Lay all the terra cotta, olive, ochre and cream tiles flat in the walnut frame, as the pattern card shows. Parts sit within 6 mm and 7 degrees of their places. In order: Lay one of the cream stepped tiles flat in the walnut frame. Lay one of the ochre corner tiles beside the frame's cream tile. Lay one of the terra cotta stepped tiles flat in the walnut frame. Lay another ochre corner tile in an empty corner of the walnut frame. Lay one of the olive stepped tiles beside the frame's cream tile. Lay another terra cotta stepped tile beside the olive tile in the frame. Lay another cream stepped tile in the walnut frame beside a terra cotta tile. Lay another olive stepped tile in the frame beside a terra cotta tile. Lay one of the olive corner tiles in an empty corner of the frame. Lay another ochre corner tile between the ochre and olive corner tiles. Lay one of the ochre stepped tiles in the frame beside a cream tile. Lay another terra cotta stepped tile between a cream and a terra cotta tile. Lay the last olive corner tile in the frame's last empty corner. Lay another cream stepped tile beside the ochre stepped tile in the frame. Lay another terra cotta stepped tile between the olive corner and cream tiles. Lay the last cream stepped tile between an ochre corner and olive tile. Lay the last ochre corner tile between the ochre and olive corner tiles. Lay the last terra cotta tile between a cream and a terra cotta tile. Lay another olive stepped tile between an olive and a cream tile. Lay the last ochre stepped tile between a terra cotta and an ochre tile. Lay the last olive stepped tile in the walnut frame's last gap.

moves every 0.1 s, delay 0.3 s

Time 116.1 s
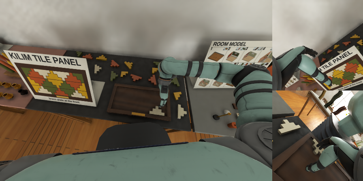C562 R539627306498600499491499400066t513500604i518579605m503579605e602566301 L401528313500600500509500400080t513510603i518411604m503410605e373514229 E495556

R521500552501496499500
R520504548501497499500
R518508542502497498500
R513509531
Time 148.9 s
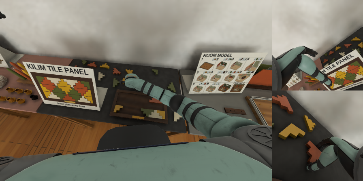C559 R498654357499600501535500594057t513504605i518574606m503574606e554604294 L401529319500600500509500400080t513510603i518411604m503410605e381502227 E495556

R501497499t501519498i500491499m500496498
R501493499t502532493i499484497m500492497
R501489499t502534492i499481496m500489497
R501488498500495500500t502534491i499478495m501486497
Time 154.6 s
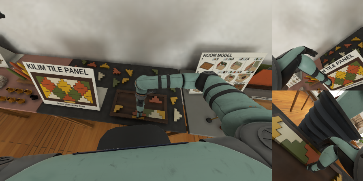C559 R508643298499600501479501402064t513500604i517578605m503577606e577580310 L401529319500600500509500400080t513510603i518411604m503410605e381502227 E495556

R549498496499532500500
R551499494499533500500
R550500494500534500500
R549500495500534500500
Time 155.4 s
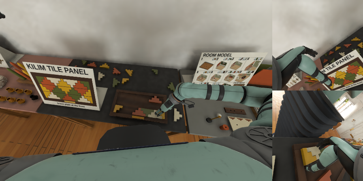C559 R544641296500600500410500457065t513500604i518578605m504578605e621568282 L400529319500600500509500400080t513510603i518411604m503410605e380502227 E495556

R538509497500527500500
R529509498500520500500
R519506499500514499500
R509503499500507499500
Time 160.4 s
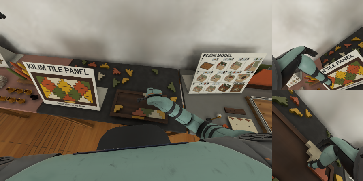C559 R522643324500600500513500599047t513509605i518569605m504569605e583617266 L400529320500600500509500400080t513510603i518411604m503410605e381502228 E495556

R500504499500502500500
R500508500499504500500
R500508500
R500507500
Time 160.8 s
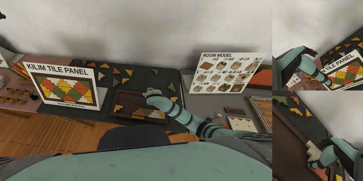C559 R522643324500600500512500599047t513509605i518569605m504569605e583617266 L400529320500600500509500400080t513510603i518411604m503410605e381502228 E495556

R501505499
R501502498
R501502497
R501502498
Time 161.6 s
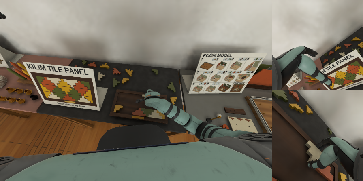C559 R522649324500600499516501599047t513509605i518569605m504569605e582618265 L400529320500600500509500400080t513510603i518411604m503410605e381502228 E495556

Rt500499500i500502500
R502498500t500499500i500502500m500502500
R502492500t500499500i500503500m500503500
R501486500500501500500t500495499i500506500m500506500
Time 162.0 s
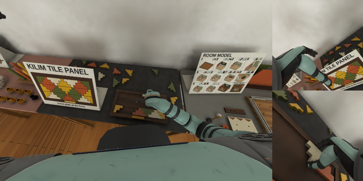C559 R522649325500600499516501599049t513507605i518569605m504569605e583617265 L400529320500600500509500400080t513510603i518411604m503410605e381502228 E495556

R504484501500505500500t500492499i500509500m500509500
R510485504500510500500t500494500i500506500m500506500e490504497
R520488510501517500500t500497500e489504496
R530492516501523500500e486505495
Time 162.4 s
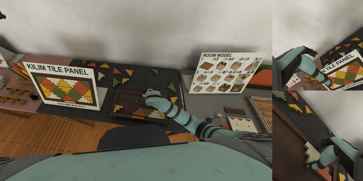C559 R522646325500600499516501599055t513505605i518573605m504573605e582618265 L400530320500600500509500400080t513510603i518411604m503410605e381502228 E495556

R539496520501528499500t500501500e484505496
R544498522501531499500e482504500
R545498523501532499500e481502505
R545498524501533499500e481499511
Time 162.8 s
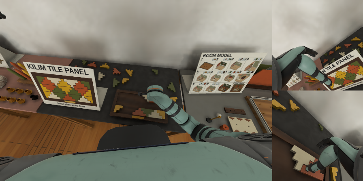C559 R530642330499600499539501592066t513500604i518579605m504579605e577620263 L400530320500600500509500400080t513510603i518411604m503410605e381502228 E495556

R545498524501533499500e482497517
R544500523501532499500e484494521
R541505521501529499500e488493522
R535509518500526499500e493491522
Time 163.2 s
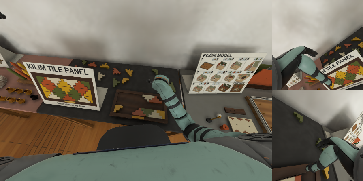C559 R549641340499600499577501563066t513500604i518579605m504579605e569621265 L400529320500600500509500400080t513510603i518411604m503410605e381502228 E495556

R526509513500520499500
R518506508501513499500
R509503504501507499500
R503499501
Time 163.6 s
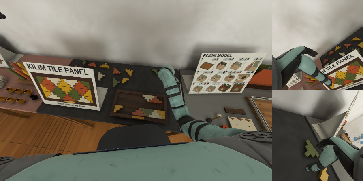C559 R566644349499600499597501524066t513500604i518579605m504579605e563618274 L400529320500600500509500400080t513510603i518411604m503410605e381502227 E495556

hold
hold
R501508500501500500500
R502517500
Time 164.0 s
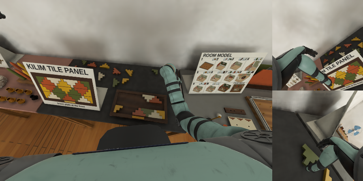C559 R571646352500600499599500511066t513500604i518579605m504579605e562616277 L400529319500600500509500400080t513510603i518411604m503410605e381502227 E495556

R501517500501501501500
R501512499t500504500i499497500m500497500
R501507499t500510500i499492500m500492500
R501503499t500513500i500488500m500488500
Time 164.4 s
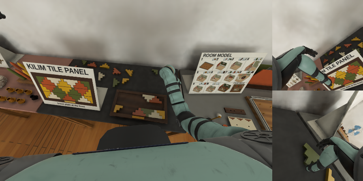C559 R571650352500600500599500511066t513500604i518579605m504579605e564616277 L400529319500600500509500400080t513510603i518411604m503410605e381502227 E495556

R500501499t500513500i500488500m500488500
Rt500498500i500488500m500488500
Rt501511499i500494499m500498499
R501498500t502526496i500488498m500495498
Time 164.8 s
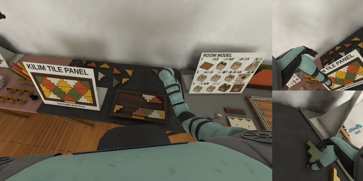C559 R571654352500600501599500510052t513507604i517572605m504572605e565616276 L400529319500600500509500400080t513510603i518411604m503410605e381502227 E495556

R501493500t503539491i499485497m500495498
R501488499500499500500t502536491i499482497m500492498
R498483497500496500500i499478496m500487498
R494479494500492499500i500477495e501502495
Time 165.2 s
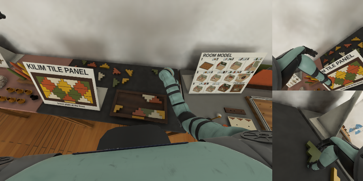C559 R571654352500600501599500510048t513507604i518568605m504569605e565616277 L400529319500600500509500400080t513510603i518411604m503410605e381502227 E495556

R485476487500487499500t503533491e500505489
R475477480499483500500e496508482
R463486472499480500500e494511475
R453495466499477500500e495511470
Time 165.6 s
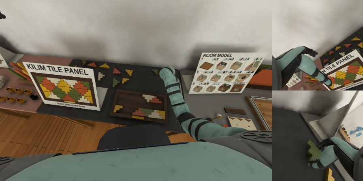C559 R569647351500600501599500517047t513510604i517570605m503570605e564617275 L400529319500600500509500400080t513510603i518411604m503410605e381502227 E495556

R449499464499476500500e497509471
R447499465499476501500e498506475
R447499466499476501500e498505480
R447500466499476501500e499503485
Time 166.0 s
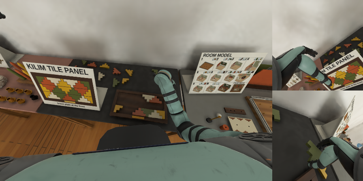C559 R554641340501600500589499545047t513510605i518569605m503570605e563621264 L400529319500600500509500400080t513510603i518411604m503410605e381502227 E495556

R447500466499476501500e498502489
R446500467499476501500e496501493
R446499467499476501500e494501498
R447499467500476501500e493500502
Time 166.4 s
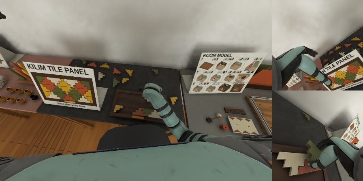C559 R531641325501600500567499574047t513510605i518569605m503570605e562623255 L400529320500600500509500400080t513510603i518411604m503410605e381502228 E495556

R451502470500478501500e493499505
R457504473499480501500e492499508
R468503479499485501500e493499507
R479502486499490501500e495499505
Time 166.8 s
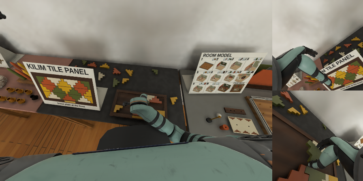C559 R507641311501600501537499593047t513510605i518569605m503570605e560624254 L400530320500600500509500400080t513510603i518411604m503410605e381502228 E495556

R489500493
R497499497500498500500
hold
R501499499500500501500
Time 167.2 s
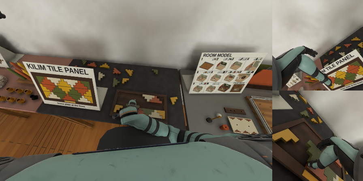C559 R493643302501600500514500599047t513510605i518569605m503570605e557623257 L401529320500600500509500400080t513510603i518411604m503410605e381502228 E495556

hold
hold
R501503500499501498500
R500507500498502496500
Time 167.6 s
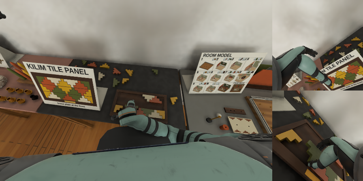C559 R492643301500600500513500599047t513510605i518569605m503570605e557623257 L401529320500600500509500400080t513510603i518411604m503410605e381502228 E495556

R500508500499502497500
R501508500
R501507499
R501505499
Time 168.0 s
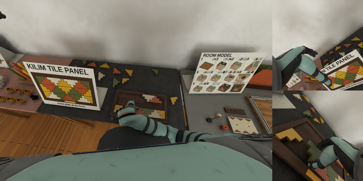C559 R491645301503600499514501599047t513510605i518569605m503570605e555623256 L400529320500600500509500400080t513510603i518411604m503410605e381502228 E495556

R502502498
R503500497t502526495i499483498m501490498
R502500497t501509500i500494500m500497500
Rt500499500i500501500m500501500
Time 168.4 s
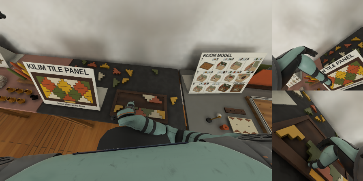C559 R492649301504600499515501599047t513510605i518569605m503570605e556623257 L401529320500600500509500400080t513510603i518411604m503410605e381502228 E495556

Ri500501500
R501497498t500498500i500501500m500501500
R501491499t500498500i500502500m500502500
R502486500t500493500i500505500m500505500e496500500
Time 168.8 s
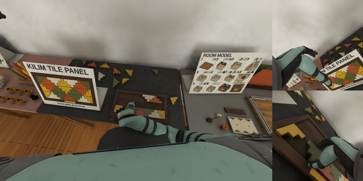C559 R492649301504600499515501599049t513509605i518570605m504571606e557623256 L400529320500600500509500400080t513510603i518411604m503410605e381502228 E495556

R504483504t500491500i500509500m500509500e498499502
R508484511501500501500t500493500i500506500m500506500
R515489523501500502500t500497500i500502500m500502500
R522494535
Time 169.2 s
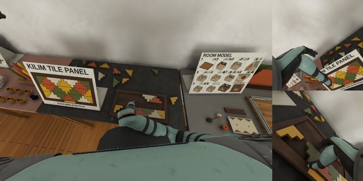C559 R492646301504600498515501599055t513506605i518573605m504574606e556623256 L401529320500600500509500400080t513510603i518411604m503410605e381502228 E495556

R528496545501500502500e525492531
R530498550t500501500e529488535
R531498551501501501500e528484534
R531498551e526482532
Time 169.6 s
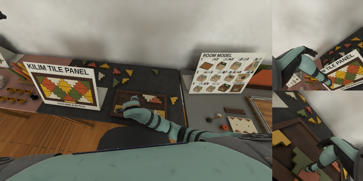C559 R498642311502600499515501599067t512500605i518579605m504579606e560622262 L401530320500600500509500400080t513510603i518411604m503410605e381502228 E495556

R531498550e524480530
R531498550e522479528
R531498551e519477527
R531499551e516477525
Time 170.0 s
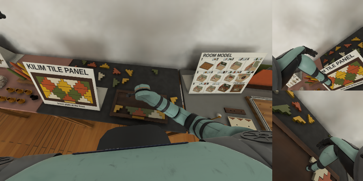C559 R510642333500600500516500599066t513500605i518579605m504579606e571616276 L400529320500600500509500400080t513510603i518411604m503410605e381502227 E495556

R532499550e512477524
R532498550e508478523
R532498550e504478522
R532499549501501500500e499478522
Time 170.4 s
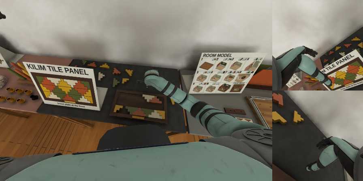C559 R523642356500600499516500599066t513501605i518579605m504579606e579606288 L400530320500600500509500400080t513510603i518411604m503410605e381502227 E495556

R529504544
R525509537
R519509527
R513507518
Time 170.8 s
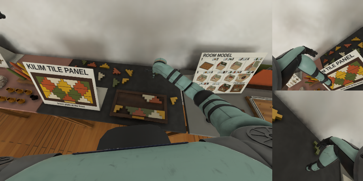C559 R537641379500600499517501599066t513501605i518579605m504579606e581596298 L400529319500600500509500400080t513510603i518411604m503410605e381502227 E495556

R507504508
hold
hold
hold
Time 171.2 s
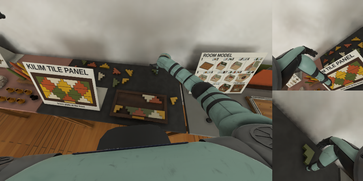C559 R545645392500600500517500599066t513501605i518579605m504579606e577590304 L400529319500600500509500400080t513510603i518411604m503410605e381502227 E495556

R500499499
hold
R500504499
R499513499500500501500
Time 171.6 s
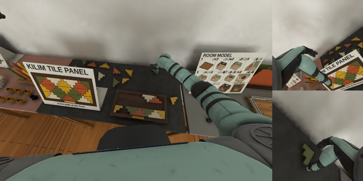C559 R546646392500600500517500599066t513501605i518579605m504579606e577590304 L400529319500600500509500400080t513510603i518411604m503410605e381502227 E495556

R499517499
R500514499
R500509499t500504500i500495500m500495500
R501504499t500509500i500489500m500489500
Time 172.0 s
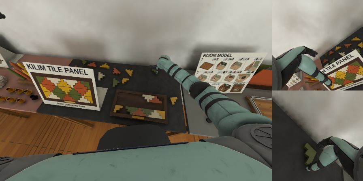C559 R545650393500600500517500599066t513501605i518579605m504579606e575591304 L400529319500600500509500400080t513510603i518411604m503410605e381502227 E495556

R501501499t500510500i500489500m500489500
R501500499t500510500i500489500m500488500
Rt500498500i500498500m500496500
Rt501511499i499494499m500497498
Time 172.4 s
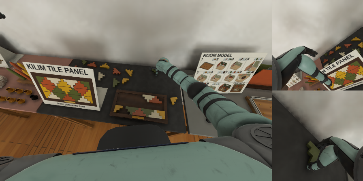C559 R545654393499600500517500599054t513506605i518572606m504572606e573591304 L400529319500600500509500400080t513510603i518411604m503410605e381502227 E495556

R500496498t501525497i499487498m500494498
R501491498t502535492i499481496m500491497
R501485498t502533493m500490498
R500481495t503534491i500478495m500487497
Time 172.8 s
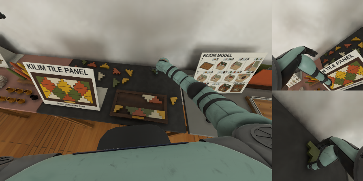C559 R545654393500600500517500599049t513507605i518568605m503568605e573591304 L400529319500600500509500400080t513510603i518411604m503410605e381502227 E495556

R499478488500499500500
R499475478e523503490
R498479465e527507483
R497489452
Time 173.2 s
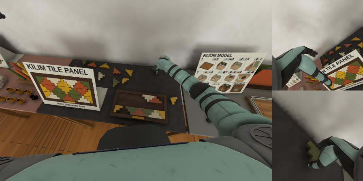C559 R545648391500600500517500599047t513509605i518568605m503569605e576591303 L400529319500600500509500400080t513510603i518411604m503410605e381502227 E495556

R497496444499499500500
R498499442
R500500442499499500500
R502500442e522511466
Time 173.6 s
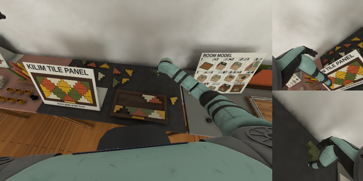C559 R544641374500600501516499599047t513509605i518568605m503568605e587596295 L400530319500600500509500400080t513510603i518411604m503410605e381502227 E495556

R504500442499499500500e522508466
R506500442e521507464
R507501445499499500500
R507503450
